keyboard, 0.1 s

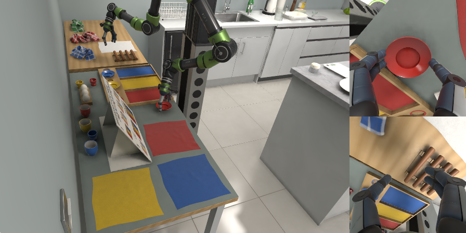R -446 722 1879, 1 100 0, 48 0 88, 70, tips 0 -44 146, 12 43 147, -12 43 147. L 2 849 1254, 0 100 0, -37 0 -93, 87, tips 0 53 145, 12 -51 146, -12 -51 146. Base. Camera 1685, 5 60 80, 100 -8 0

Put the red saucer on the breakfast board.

R> x1 L> a3 r10 x15
